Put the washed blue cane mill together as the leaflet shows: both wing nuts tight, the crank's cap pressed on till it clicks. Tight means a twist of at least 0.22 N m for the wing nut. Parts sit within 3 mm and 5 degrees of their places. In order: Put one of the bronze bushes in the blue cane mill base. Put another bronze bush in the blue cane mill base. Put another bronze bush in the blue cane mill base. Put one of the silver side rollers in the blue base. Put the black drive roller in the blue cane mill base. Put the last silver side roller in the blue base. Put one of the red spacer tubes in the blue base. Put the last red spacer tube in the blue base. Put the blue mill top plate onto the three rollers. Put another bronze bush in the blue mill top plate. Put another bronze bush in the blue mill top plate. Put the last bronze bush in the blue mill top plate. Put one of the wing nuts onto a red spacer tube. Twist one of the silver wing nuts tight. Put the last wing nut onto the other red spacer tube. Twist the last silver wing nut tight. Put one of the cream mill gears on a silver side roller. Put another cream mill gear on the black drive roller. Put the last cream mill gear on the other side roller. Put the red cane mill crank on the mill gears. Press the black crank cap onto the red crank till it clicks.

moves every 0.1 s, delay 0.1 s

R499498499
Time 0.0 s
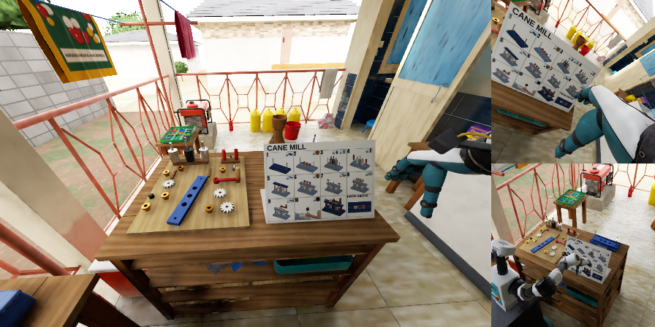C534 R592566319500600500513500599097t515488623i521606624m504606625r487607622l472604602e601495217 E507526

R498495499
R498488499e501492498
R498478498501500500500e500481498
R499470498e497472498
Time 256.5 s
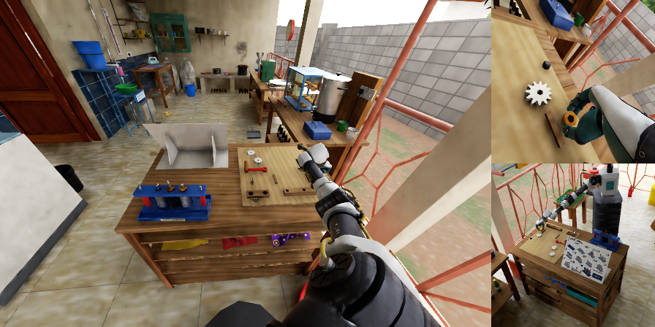C538 R600645418500600500577500564026t515525624i524565626m506566626r490540565l479539559e568592320 E460536

Rt501515497i499493498m500493498r500500497l501500497
hold
Rr500500497
Rt502514496r500500497l500500498
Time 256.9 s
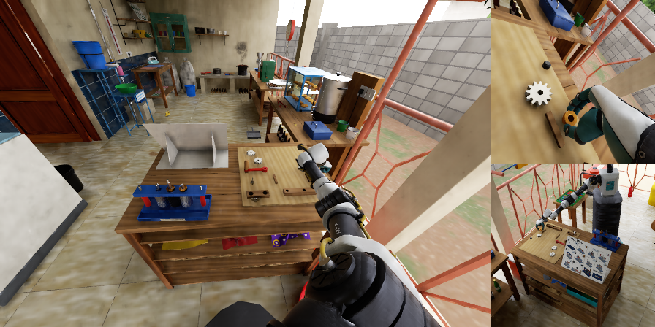C538 R600645418500600500577500564025t515526624i524565625m506566625r490540561l479539555e568592320 E460536

hold
hold
R500497497r500501498l500501498
R500497496
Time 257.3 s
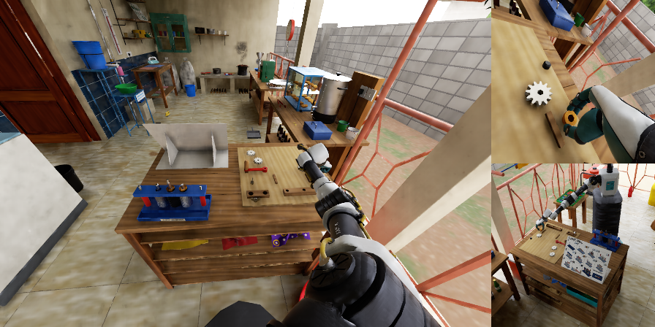C538 R600645418500600500577500564025t515526624i524565625m506566625r490540559l479539553e568592320 E460536

hold
R499497497r499501499l500501499
hold
hold
R499494498r500502499l500501500
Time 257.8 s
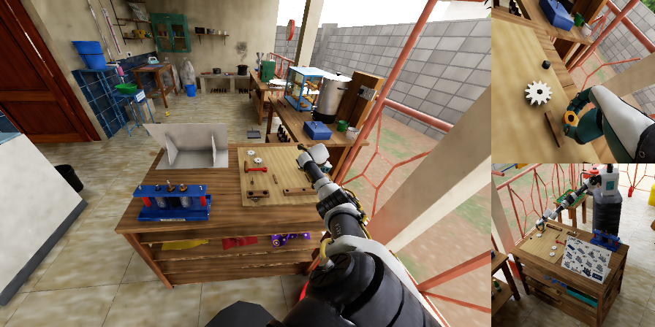C538 R600645417500600500577500564025t515526624i524565625m506566625r490541557l478541551e568592320 E460536

R498491497500499500500
R492485496500497500500
R482481494500495500500
R467477493500491500500
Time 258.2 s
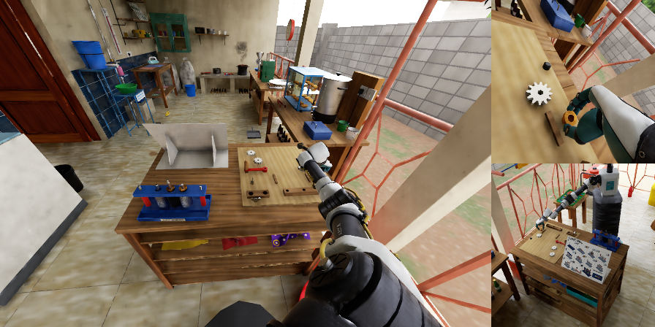C538 R599642417500600500576500565025t515526624i524565625m506566625r490543556l478542551e571591319 E460536

R455476491500487500500
R447476490500485500500
R444477490500484500500
R443477490500484500500
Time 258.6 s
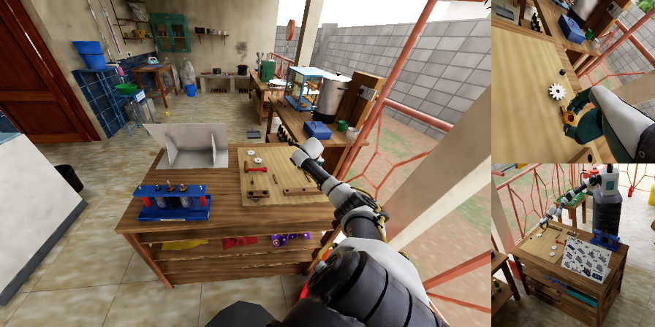C538 R583634415500600501565499576025t515526624i524565625m506566625r490543556l478542551e579589314 E460536

R443478490499483501500
R443478491499483501500
R443478491500484501500
R443478491500484500500
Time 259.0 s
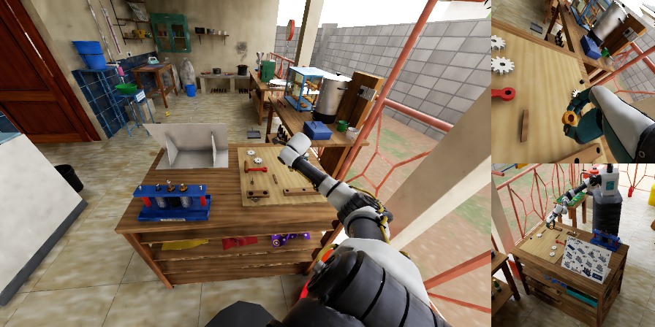C538 R561626411500600500547500588025t515526624i524565625m506566625r490543556l478542551e580589314 E460536

R444478492500484500500
R443479492500484500500
R443479492500484500500
R443479491500484500500
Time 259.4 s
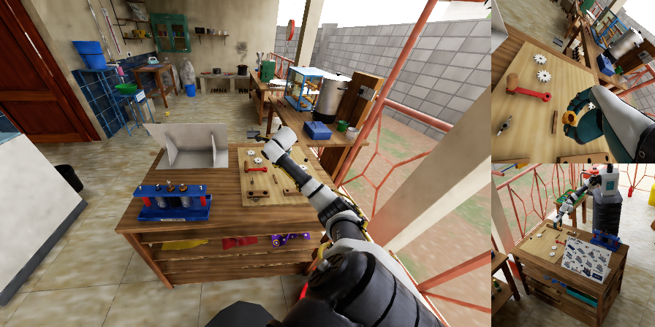C538 R539618409500600501527499596025t515526624i524565625m506566625r490543556l478542551e568598316 E460536

R443478491500484501500
R443478491500484501500
R444479491500484500500
R444479491500484500500
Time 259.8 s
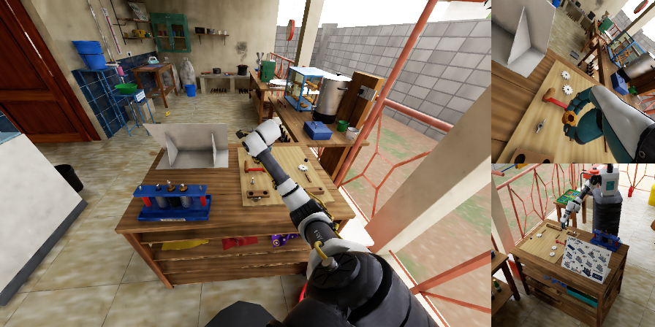C538 R517611406500600501505500600025t515526624i524565625m506566625r490543556l478542551e548604320 E460536

R444480491500484500500
R444480490500484500500
R443481489500484500500
R443482487500484500500
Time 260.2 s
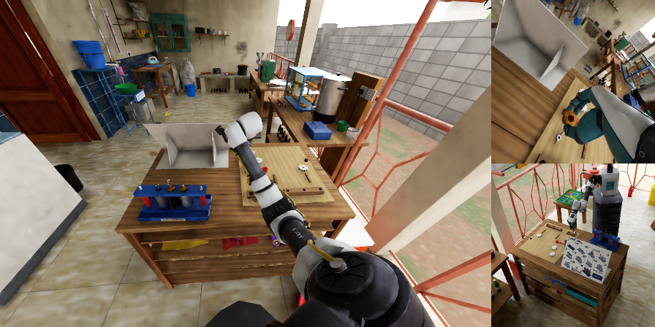C538 R495603403500600500483500598025t515526624i524565625m506566625r490543556l478542551e526604322 E460536

R444483485501484500500
R444486483501483501500
R444488481500483501500
R445491479500483500500
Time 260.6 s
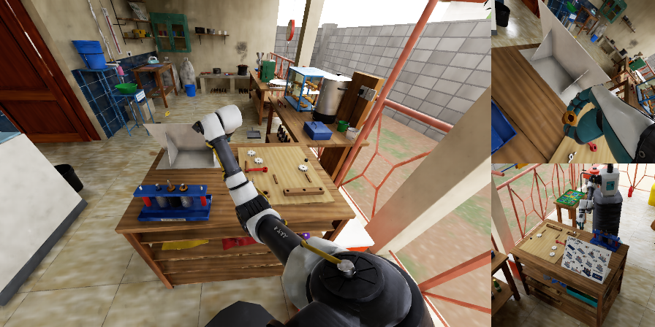C538 R472598398500600501461499592025t515526624i524565625m506566625r490543556l478542551e508600320 E460536

R445493476500483500500
R446496473500482500500
R448499471500483500500
R451503468500483501500
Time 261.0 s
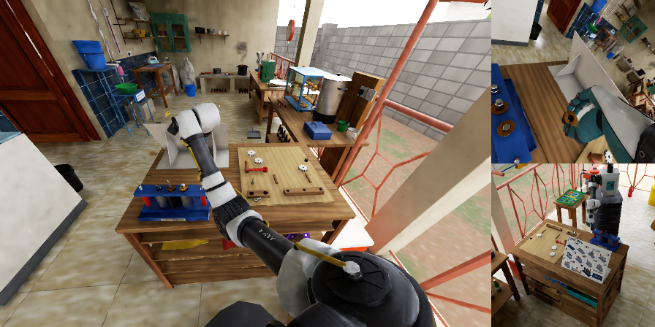C538 R451596389500600500440500580025t515526624i524565625m506566625r490543556l478542551e493597315 E460536

R452506465500483501500
R454509463500483501500
R454511463500484500500
R458512467500485500500
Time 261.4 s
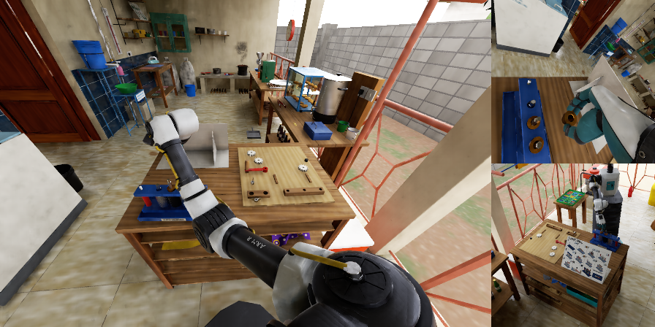C538 R431598377499600500423499564025t515526624i524565625m506566625r490543556l478542551e482596307 E460536

R465512472501487500500
R477513480500491501500
R488512488500495501500
R496507495
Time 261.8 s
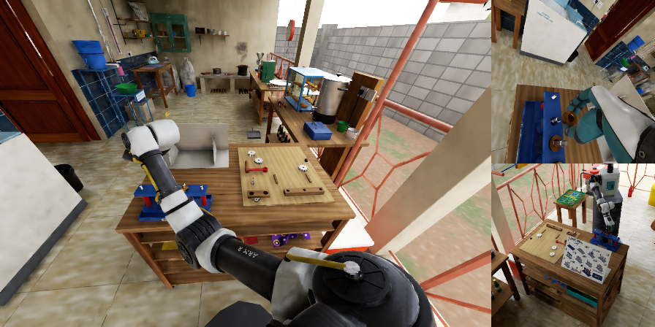C538 R417604366500600500413499549025t515526624i524565625m506566625r490543556l478542551e476596299 E460536

R498502498
hold
hold
hold
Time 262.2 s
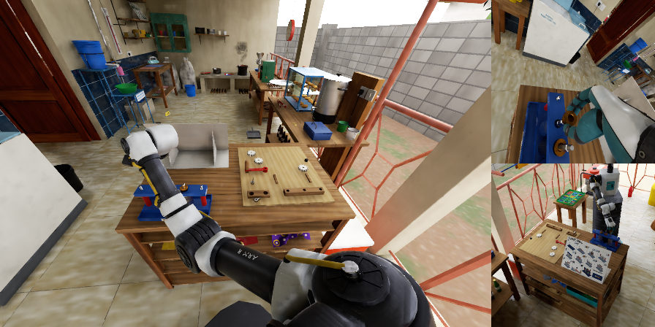C538 R416606365499600500412499548025t515526624i524565625m506566625r490543556l478542551e475597298 E460536

hold
hold
R501498499
R501498500
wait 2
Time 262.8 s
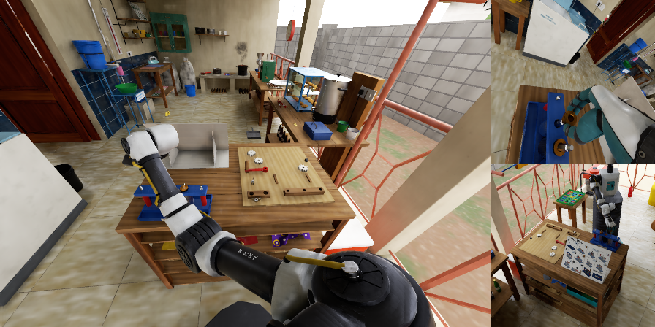C538 R416606365499600500412499548025t515526624i524565625m506566625r490543556l478542551e476597298 E460536

hold
R501501497500500499500
R502504496
R501507497
R500507498
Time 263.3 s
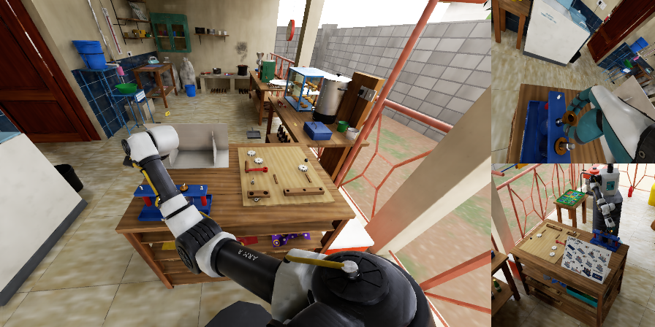C538 R417608365500600500412500548025t515526624i524565625m506566625r490543556l478542551e476598298 E460536

R500509499
R500511499
R500511498
R500508498
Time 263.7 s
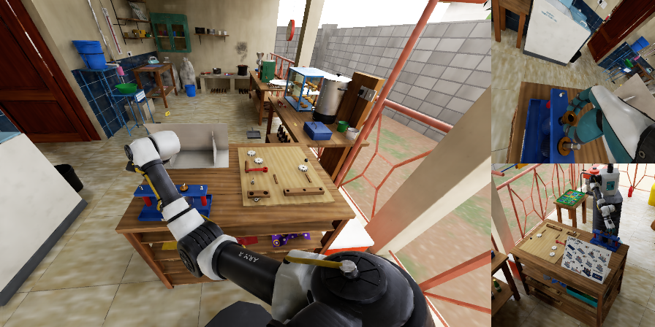C538 R416612365500600500412500548025t515526624i524565625m506566625r490543556l478542551e477600297 E460536

R499505498
R499504499
R499504498
R500504498
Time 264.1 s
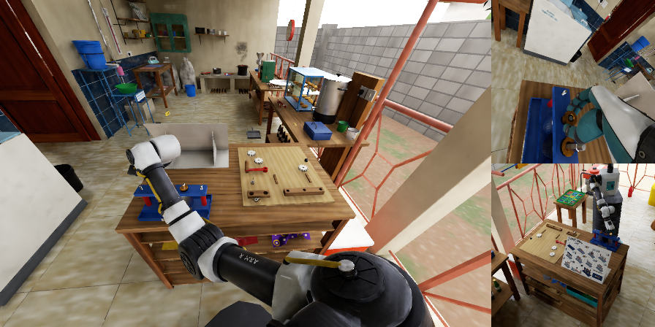C538 R416615365500600500412500548025t515526624i524565625m506566625r490543556l478542551e477601296 E460536

R500507498t503514497
R500509499
R500506499
hold
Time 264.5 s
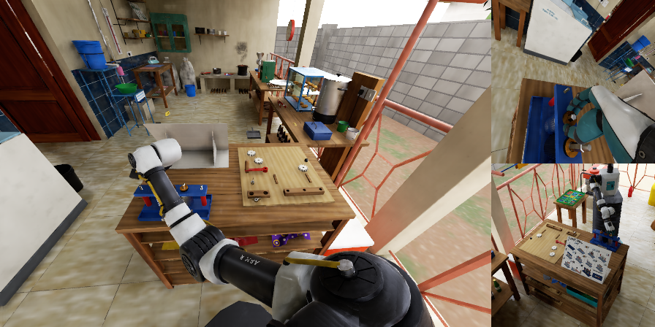C538 R416619365500600500412500548025t516526624i524565625m506565625r490543556l478542551e478603295 E460536

R500498498
hold
hold
Rt501507499i499496499m500497499
Rt500499500i500499500m500499500
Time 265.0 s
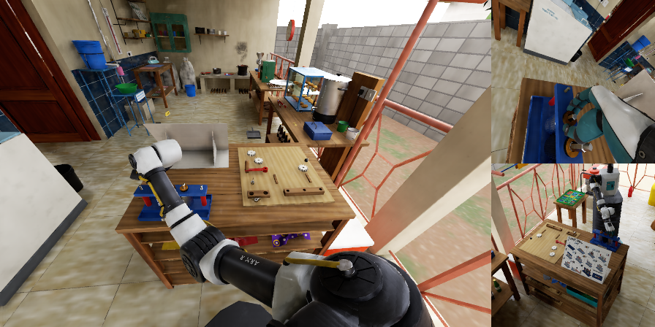C538 R416619365500600500412500548025t516526624i524565625m506565625r490543556l478542551e478603295 E460536

Rt500498500i500502500m500502500
Rt500496500i500504500m500504500
Rt500495500i500508500m500508500r500499502l500499501
Rt500496500r500497503l500500503
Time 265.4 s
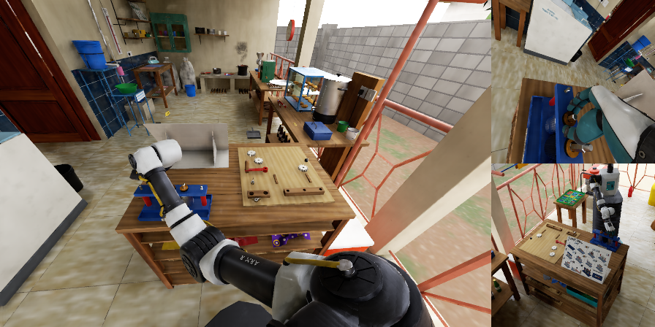C538 R416619365500600500412500548031t516522625i524568626m506569626r490543556l478542551e478603295 E460536

Rt499498500i500504500m500504500r500498506l500499504
Rt499500500r500499504l501497504
R500495499l501498505
R500488499r500500502
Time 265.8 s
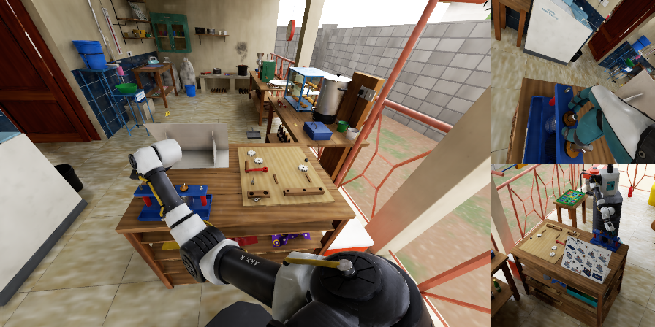C538 R416619365500600500412500548039t515520625i524573626m506574626r490541561l478539556e478603295 E460536

R500482499r500500502
R499480498r500500502l500500502
R501476498t500513500i500487500m500487500r500500503
R504469499500501500500
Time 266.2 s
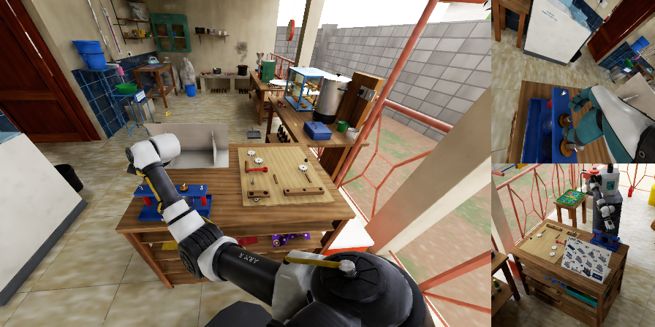C538 R416613365500600500412500548039t515520625i524573626m506574626r490541564l478539559e477601296 E460536

R511466500500503500500t500513500i499487500m500487500
R520471500500506499500t500505499m500493499
R531481501500509499500t500504500
R541493502500511500500t500504499i500496499m500497499l501500499
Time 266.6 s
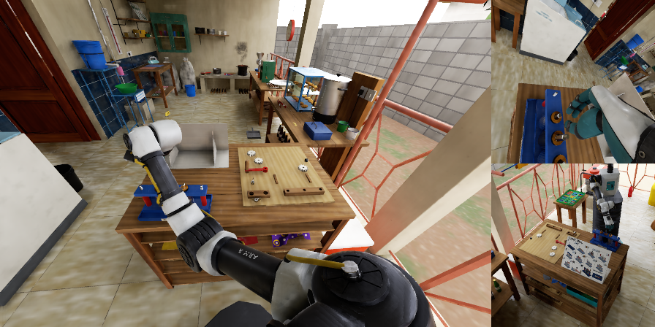C538 R422602365500600500415500553010t515534624i523559626m507559626r490540566l478539560e476598298 E460536

R549504503500513500500t500502500i500499499m500499500l501500500
R553510503500515500500
R553514503500515499500i500501500m500501500
R553516504500515499500
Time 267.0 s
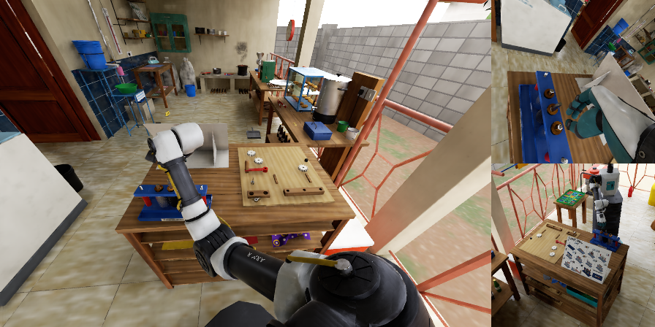C538 R441604367499600501426499568007t515536624i523557625m507557625r490540566l479539560e484606299 E460536

R553517504500515499500
R553518505500515500500
R552518505500514500500
R552519505500514500500
